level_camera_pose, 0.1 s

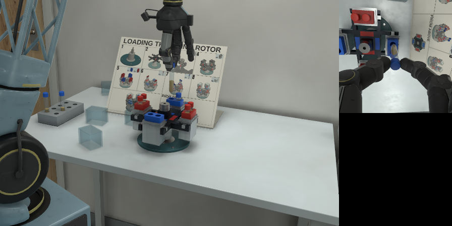R 17 273 1172, 2 100 5, 39 -5 92, 13, tips 0 -20 175, 30 101 174, 0 17 177, -30 96 176. Base. Camera 514, 1 36 93, 100 -3 0
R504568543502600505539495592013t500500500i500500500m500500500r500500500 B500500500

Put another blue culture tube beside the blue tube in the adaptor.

R505570543502600505539495592000t500505498m500492497
